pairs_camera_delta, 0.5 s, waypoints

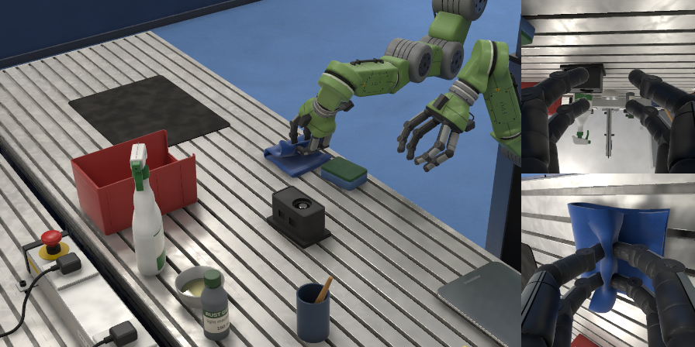R 104 -74 2029, -26 50 82, 49 81 -33, 2, tips 17 -8 147, 18 11 147, -18 9 145, -18 -10 148. L 329 -37 1786, -59 80 9, 49 45 -75, 39, tips 18 28 147, 18 -28 147, -18 -28 147, -18 28 147. Camera 1055, -3 -85 -52

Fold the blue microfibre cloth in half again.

R: position x=-1 y=+1 z=+1 rotation rx=-0.1 ry=+0.0 rz=-0.1 grip=-2 thumb thumb_x=+1 thumb_y=+26 thumb_z=-16 index index_x=+0 index_y=-37 index_z=-23 middle middle_x=+0 middle_y=-33 middle_z=-20 ring ring_x=+0 ring_y=+37 ring_z=-24 | L: position x=+0 y=+0 z=+0 rotation rx=-0.1 ry=+0.0 rz=+0.0 grip=+1 thumb thumb_x=+0 thumb_y=+1 thumb_z=+0 index index_x=+0 index_y=+0 index_z=+0 middle middle_x=+0 middle_y=+0 middle_z=+0 ring ring_x=+0 ring_y=+0 ring_z=+0
